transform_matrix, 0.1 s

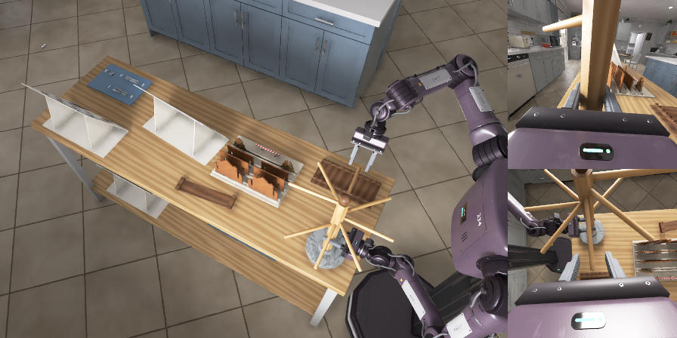R 456 -174 1271, 11 46 -88, 97 -22 0, 48. L 501 -13 1014, 98 -22 0, -22 -98 -1, 38. Base. Camera 599 615 2375, 16 -52 -84, -96 -26 -2
right matrix: 0.196 0.975 0.108 0.456 0.861 -0.224 0.456 -0.174 0.469 0.004 -0.883 1.271; gripper: 0.048
left matrix: -0.003 -0.218 0.976 0.501 -0.006 -0.976 -0.218 -0.013 1.000 -0.006 0.002 1.014; gripper: 0.038
base: 0.000 0.000 0.000

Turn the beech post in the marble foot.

right matrix: 0.189 0.977 0.101 0.448 0.863 -0.215 0.457 -0.222 0.468 0.001 -0.884 1.271; gripper: 0.066
left matrix: 0.001 -0.217 0.976 0.500 -0.012 -0.976 -0.217 -0.012 1.000 -0.012 -0.004 1.015; gripper: 0.000
